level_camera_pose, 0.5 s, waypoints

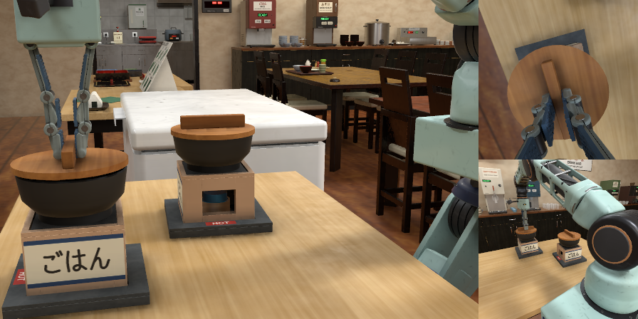R -215 137 717, 0 100 0, 97 0 23, 13. Base. Camera 332, 0 22 98, 100 1 0
R446534429500600500597500523013 B500500500

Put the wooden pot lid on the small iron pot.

R446536429500600500597500523007
